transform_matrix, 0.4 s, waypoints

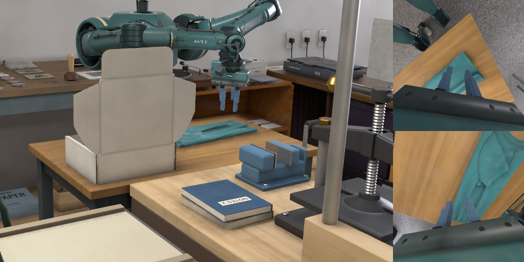R 506 -18 107, -5 2 -100, -84 -55 3, 29. L 373 107 103, 4 -3 -100, 84 54 2, 29. Base. Camera 1850 -1389 561, -71 65 -27, 67 74 4
right matrix: 0.545 -0.837 -0.045 0.506 -0.837 -0.546 0.022 -0.018 -0.043 0.026 -0.999 0.107; gripper: 0.029
left matrix: -0.543 0.839 0.039 0.373 0.838 0.545 -0.028 0.107 -0.044 0.017 -0.999 0.103; gripper: 0.029
base: 0.000 0.000 0.000

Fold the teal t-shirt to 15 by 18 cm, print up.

right matrix: 0.876 -0.478 -0.067 0.528 -0.477 -0.878 0.027 0.049 -0.072 0.009 -0.997 0.097; gripper: 0.032
left matrix: -0.871 0.486 0.070 0.359 0.485 0.874 -0.028 0.107 -0.075 0.009 -0.997 0.094; gripper: 0.032
